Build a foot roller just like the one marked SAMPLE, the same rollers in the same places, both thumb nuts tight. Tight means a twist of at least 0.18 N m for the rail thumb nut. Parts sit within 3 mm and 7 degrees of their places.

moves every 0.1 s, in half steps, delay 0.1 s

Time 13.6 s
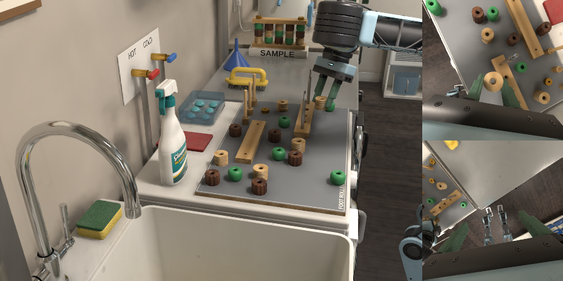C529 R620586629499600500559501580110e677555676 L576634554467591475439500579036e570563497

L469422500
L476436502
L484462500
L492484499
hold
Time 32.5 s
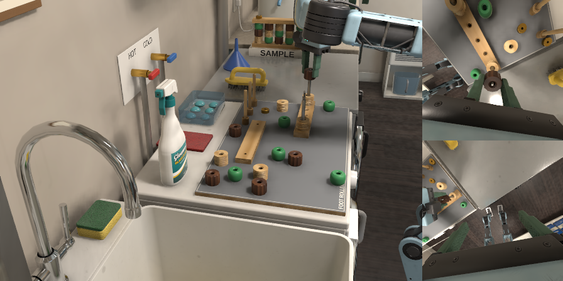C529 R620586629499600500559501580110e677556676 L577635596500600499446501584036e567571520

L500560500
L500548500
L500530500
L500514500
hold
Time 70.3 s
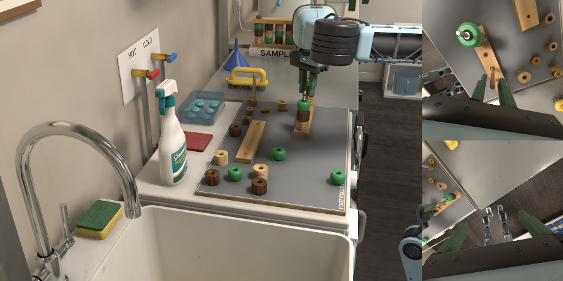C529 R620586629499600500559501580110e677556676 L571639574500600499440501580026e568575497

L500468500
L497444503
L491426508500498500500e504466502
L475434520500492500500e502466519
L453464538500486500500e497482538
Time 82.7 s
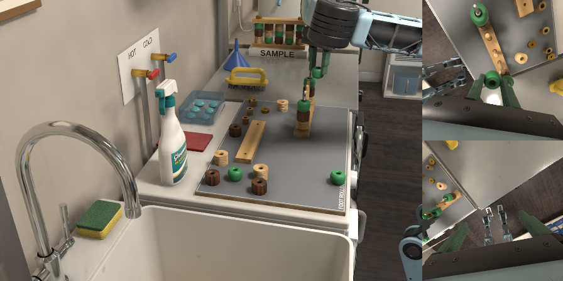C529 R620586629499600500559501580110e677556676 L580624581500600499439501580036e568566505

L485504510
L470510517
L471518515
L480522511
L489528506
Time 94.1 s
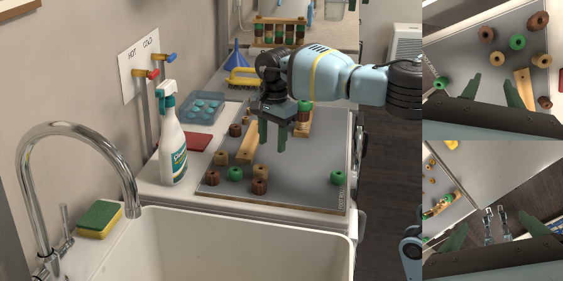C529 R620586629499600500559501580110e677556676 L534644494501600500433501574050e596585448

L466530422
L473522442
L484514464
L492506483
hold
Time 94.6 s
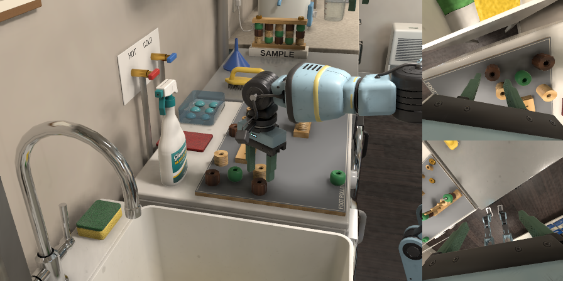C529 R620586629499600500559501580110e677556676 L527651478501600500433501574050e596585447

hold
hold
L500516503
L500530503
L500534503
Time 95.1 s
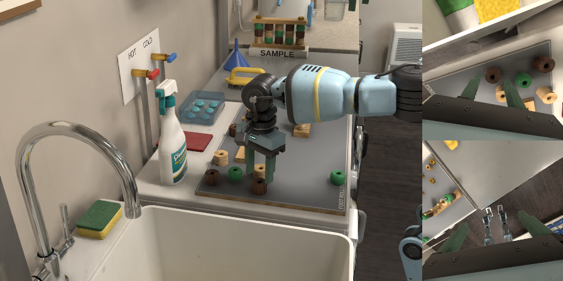C529 R620586629499600500559501580110e677556676 L526653478501600500433501574050e596585448

L500530500
L500520500
L500512500
hold
hold
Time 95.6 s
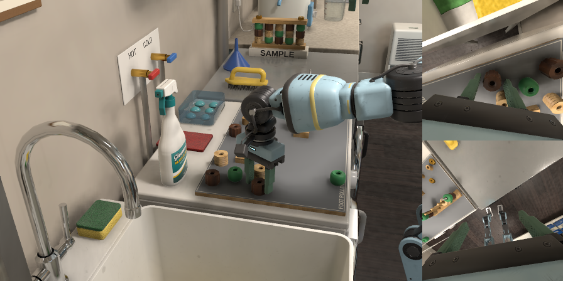C529 R620586629499600500559501580110e677556676 L526659478501600500433501574050e595586448

L500500500498498501478
hold
L500500500500500500500
hold
hold
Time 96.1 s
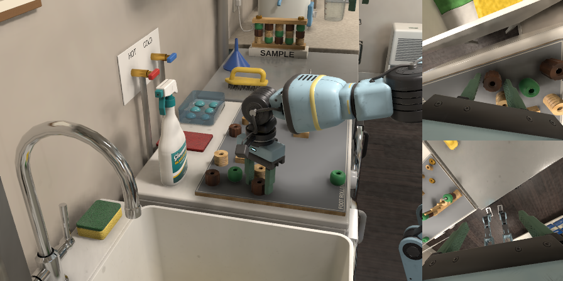C529 R620586629499600500559501580110e677556676 L526659478500600499432501573050e595586448

hold
hold
hold
hold
L500500500500500500490
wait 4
L501480502
L504462505
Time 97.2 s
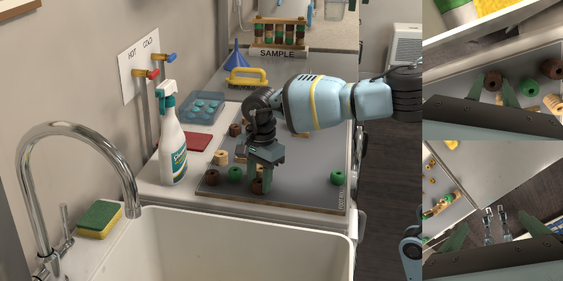C529 R620586629499600500559501580110e677556676 L526657478500600499432501574036e595585448

L508452517
L518450535
L530452556
L539454574
L544458583
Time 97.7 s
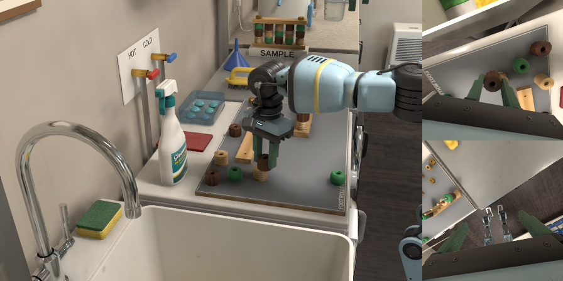C529 R620586629499600500559501580110e677556676 L533644490500600499432501573036e597584447

L544462586
L544464586
L546464586
L546462586
L545462587
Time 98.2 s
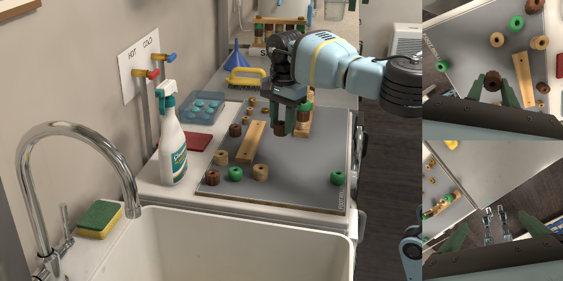C529 R620586629499600500559501580110e677556676 L545634514500600499432501573036e591583452

L544464586e462484536
L545464584e463480543
L545464584e462482549
L548468588e460480553
L546474589
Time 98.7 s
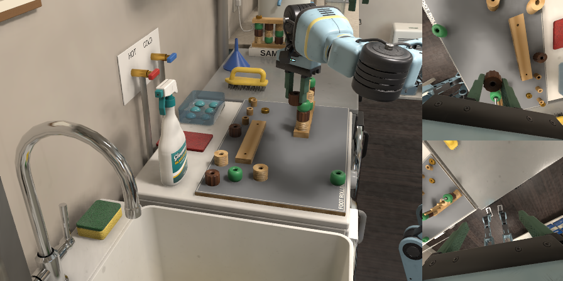C529 R620586629499600500559501580110e677555676 L557624535500600499432501573036e583579461

L546482589
L549494592
L549506592
L547510590e470484581
L547512590
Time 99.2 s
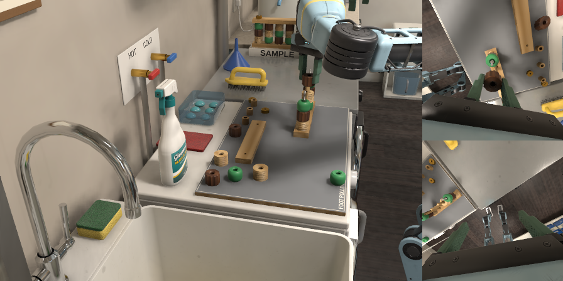C529 R620586629499600500559500580110e677555676 L571623562500600499432501573036e571574486

L544514586
L539514574
L530510556
L518506535
L508504517
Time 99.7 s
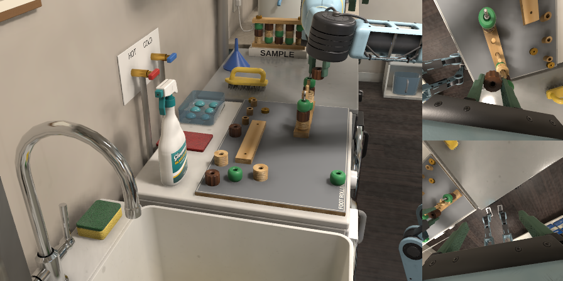C529 R620586629499600500559501580110e677555676 L580626580499600499432501573036e567574505

hold
hold
hold
L488502507
L474508516e499498508
L468514518
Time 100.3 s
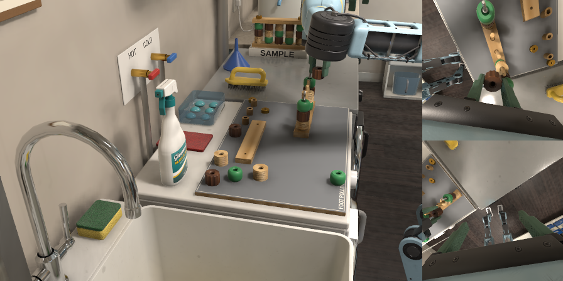C529 R620586629499600500559501580110e677555676 L579626582500600499432501573036e567574506

L474514516
L485518510
L494524502
L500536500
L500544500
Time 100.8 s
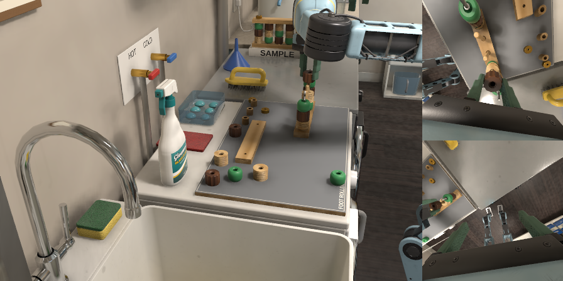C529 R620586629499600500559501580110e677555676 L574632585500600499432501573036e566577508

L500538500
L500526500
L500512500
hold
hold
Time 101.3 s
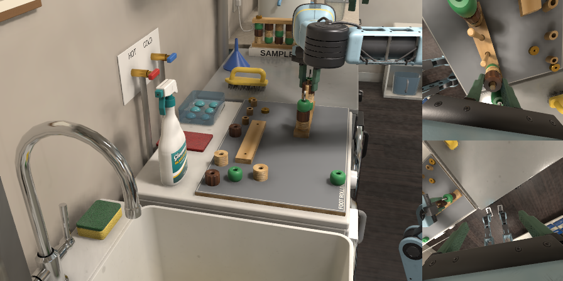C529 R620586629499600500559501580110e677555676 L574639585499600499432500573036e566580508

L500500500502500499514
L500500500502500499513
hold
hold
L500496500
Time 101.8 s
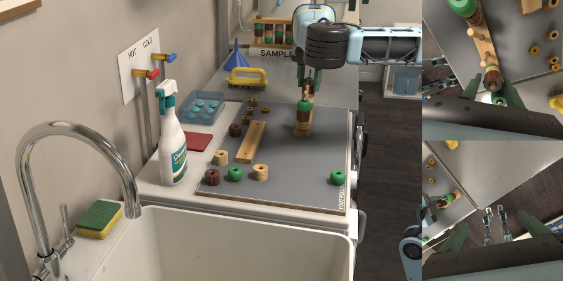C529 R620586629499600500559501580110e677555676 L574639585500600500432500573049e566580508

L500480500
L499462498
L495458497e502474496
L487462493500498500500
L464474481500492500500
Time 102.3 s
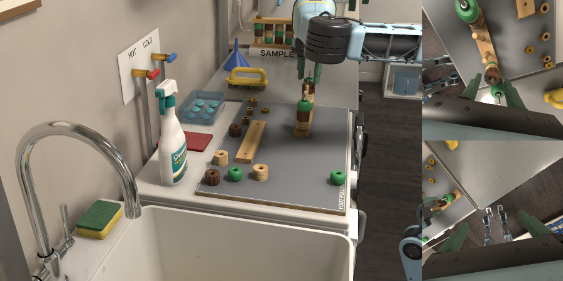C529 R620586629499600500559501580110e677556676 L573631584500600500432500573049e567575507

L440486467500486500500
L421502456500484500500
L411512451500482500500
L410524449500482500500e505510465
L411534451498482501500e504510473
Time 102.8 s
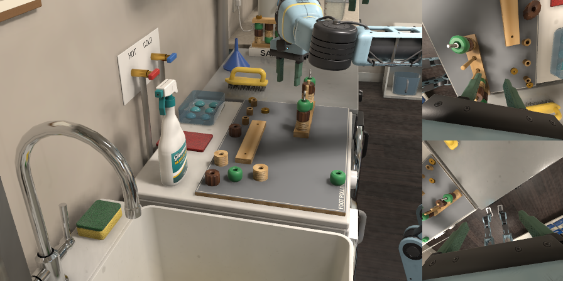C529 R620586629499600500559501580110e677555676 L552632572501600500421501562049e568577496

L414540454498482501500e502518483
L417544454500482500500e501520486
L415544455501482502500e501516492
L414546454500482503500
L421544456498484501500
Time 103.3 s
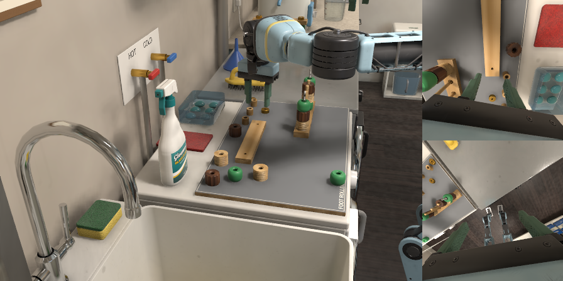C529 R620586629499600500559501580110e677556676 L528644559500600499412501547049e568582494

L430538461500484500500
L447528473501488502500
L465518482500494503500
L484508493
L497502500500498500500
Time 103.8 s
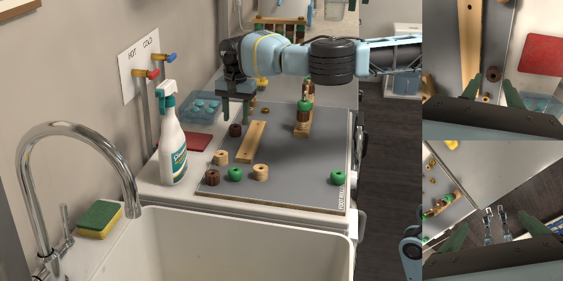C529 R620586629499600500559501580110e677556676 L515651552500600499408500539049e567586496

hold
hold
L500512500
L500524500
L501528502
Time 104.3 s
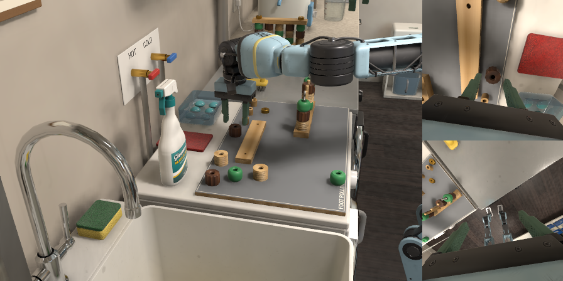C529 R620586629499600500559501580110e676556676 L515653552500600499408501538049e567587497

L500522503
L498516501
L500510500
L500506500
hold
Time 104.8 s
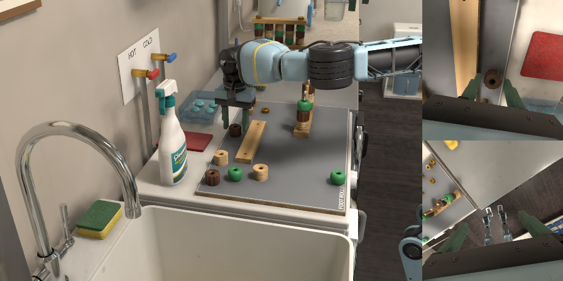C529 R620586629499600500559501580110e676556676 L515658553500600499408501538049e567589497

hold
L500500500500500500479
hold
hold
hold
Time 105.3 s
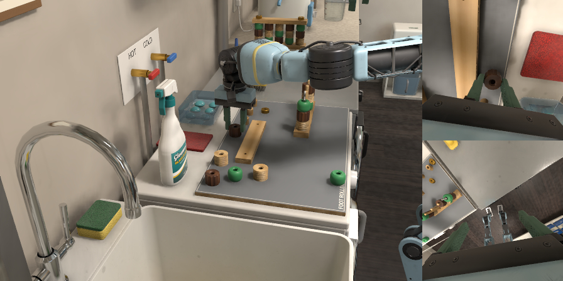C529 R620586629499600500559501580110e677556676 L515658553500600499408501538036e567589497

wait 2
L504482502498502501500e500484497
L512464506498504501500
L537450517500508500500
L558446528502512499500
L572446535500516500500
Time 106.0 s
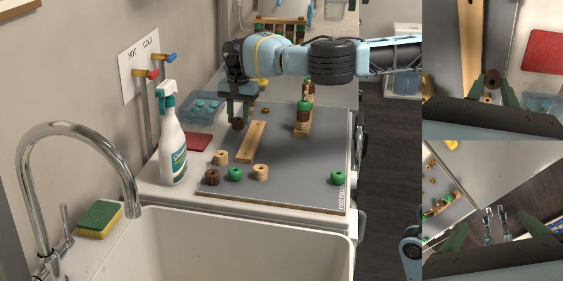C529 R620586629499600500559501580110e677556676 L521649555500600499410500543036e568584494

L577452538499518498500
L578454540499518498500e502478499
L580454538502518499500e502476499
L580454538502518499500e499478508
L580456538499518498500e497482518
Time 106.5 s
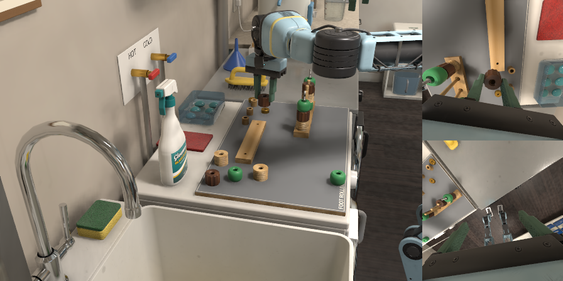C529 R620586629499600500559501580110e677556676 L542636565499600500418500557036e568578493

L580456541499518498500e496482521
L581460540500518500500e497478525
L576468536500518500500
L570478533500516497500
L551492525500512497500
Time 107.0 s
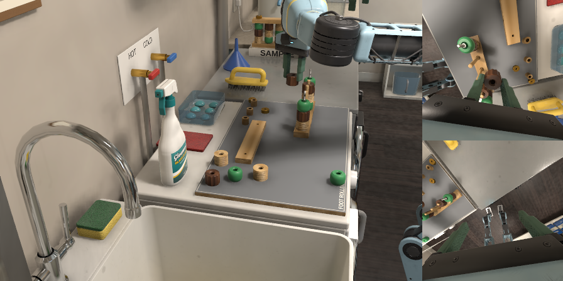C529 R620586629499600500559501580110e677555676 L564625576499600499429500570036e568574500

L532496518500508500500
L518498509500504500500
hold
hold
hold
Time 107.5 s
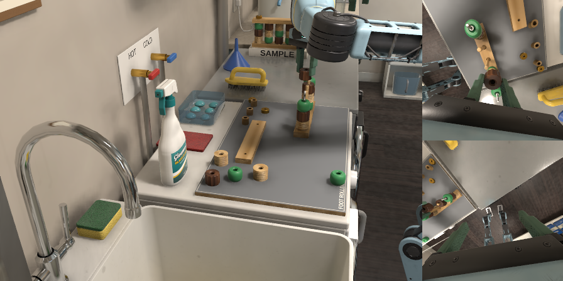C529 R620586629499600500559501580110e677555676 L570624579499600499433500574036e567573502

L503506485
L507512471
L506518472
L503522485
L501532494
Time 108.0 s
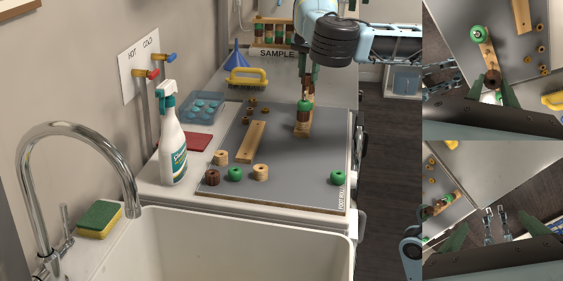C529 R620586629499600500559501580110e677555676 L571628574500600499433500574036e568575497

L500542500
L502560499e499520498
L502574499e498524501
L500574500
L498568501
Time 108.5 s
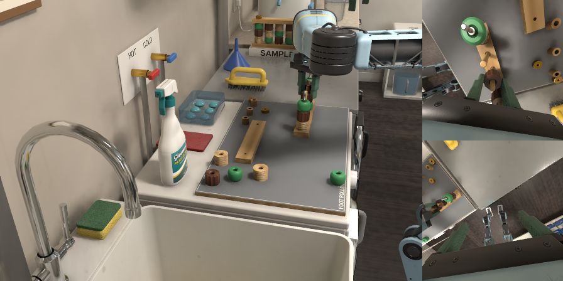C529 R620586629499600500559501580110e677556676 L572645574500600499433501574036e567582497

L500550500
L500530500
L500512500
L500504500
hold
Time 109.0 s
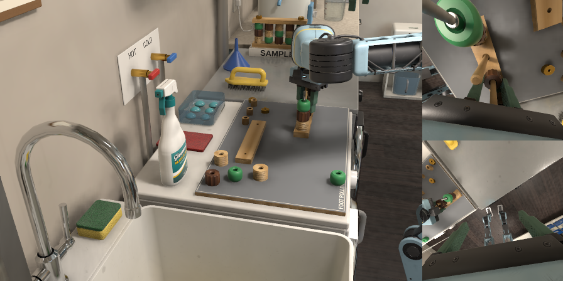C529 R620586629499600500559501580110e677555676 L571653574499600499433500574036e567586498

hold
hold
L500500500500500500514
L500500500500500500513
hold
